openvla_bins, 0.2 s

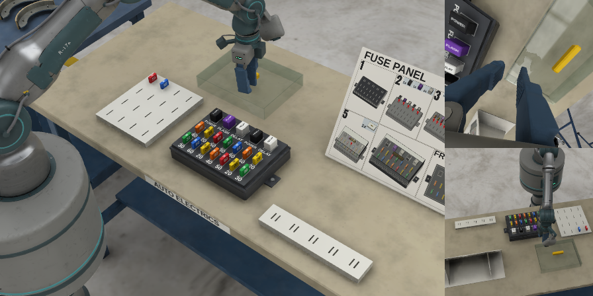R 77 -184 1777, 7 71 70, 42 -66 63, 28. Base. Camera 1221, -8 -71 -70

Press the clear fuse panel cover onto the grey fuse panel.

131 110 146 129 147 147 79 128 128 128
